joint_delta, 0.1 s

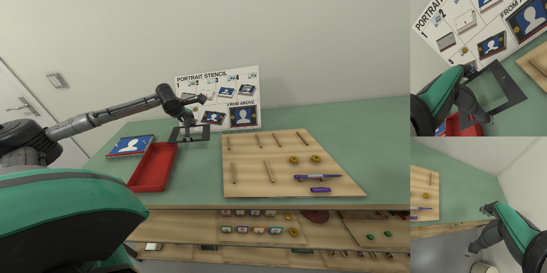R joints 94 52 -49 112 -113 101 -132, 532 -199 242, 0 0 -100, 100 0 0, 96, tips 15 -12 123, 21 106 124, 4 106 125, -13 107 122, -28 104 102. L joints 74 97 -59 118 61 -72 64, 479 471 87, 0 0 -100, -80 -60 0, 96, tips 16 19 119, 21 -114 119, 4 -113 121, -12 -113 118, -31 -107 101. Torso joints 171. Base. Head 41 26. Camera 167 60 409, 56 59 -58, 64 -76 -14

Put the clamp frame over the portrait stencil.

R503499501499501503500500t500500500 L512589466492549572440499t498489503i500506502m500507501r500504501l499498498 T499 B500500500 E499500
